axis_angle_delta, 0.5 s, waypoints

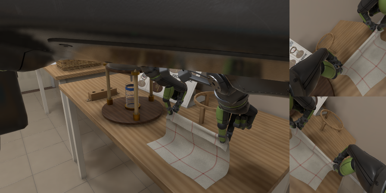R 518 -185 108, 0 0 -100, 97 24 0, 0, tips 16 33 123, 24 45 124, 7 44 124, -10 43 56, -22 42 51. L 514 6 107, 0 0 -100, -97 24 0, 0, tips 16 -34 124, 24 -46 124, 5 -44 124, -10 -43 56, -22 -42 51. Base. Camera 100 -415 395, 53 76 -38, 82 -57 -1

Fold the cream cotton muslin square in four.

right position: 2.5 0.0 -2.8; rotation: -0.18 -0.98 -0.01 0.2; thumb: 0.1 1.5 -0.5; index: -0.3 -0.6 -0.2; middle: -0.2 -0.6 -0.3; ring: 0.0 0.0 0.0; little: 0.0 0.0 0.0
left position: 2.4 0.0 -2.7; rotation: -0.14 -0.97 0.19 0.2; thumb: 0.0 -1.5 -0.5; index: -0.3 0.7 -0.3; middle: 0.0 0.5 -0.3; ring: 0.0 0.0 0.0; little: 0.1 0.1 0.0
base: 0.0 0.0 0.0
